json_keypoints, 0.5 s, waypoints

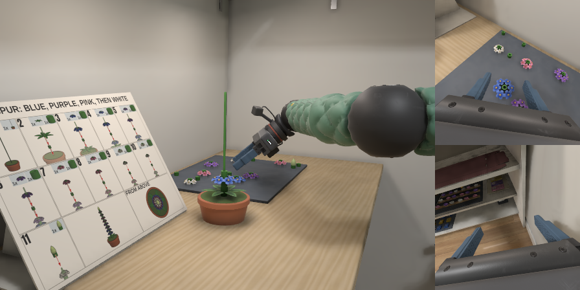R 454 -242 565, 84 0 -54, 0 -100 0, 110. L 982 132 823, 69 34 -64, 44 -90 0, 68. Base. Camera 492 1173 1082, 46 -87 -18, -88 -47 1
{"right": {"points": [353.4, -241.7, 630.3, 454.3, -176.8, 565.1, 454.3, -306.8, 565.4]}, "left": {"points": [899.7, 91.6, 899.7, 1001.9, 92.5, 822.8, 963.0, 172.0, 823.0]}, "base": [0.0, 0.0, 0.000]}

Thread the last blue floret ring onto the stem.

{"right": {"points": [353.5, -241.7, 630.1, 454.4, -176.9, 564.9, 454.3, -306.9, 565.2]}, "left": {"points": [900.8, 93.6, 862.0, 1003.0, 94.4, 785.2, 964.3, 173.9, 785.3]}, "base": [0.1, 0.0, 0.000]}
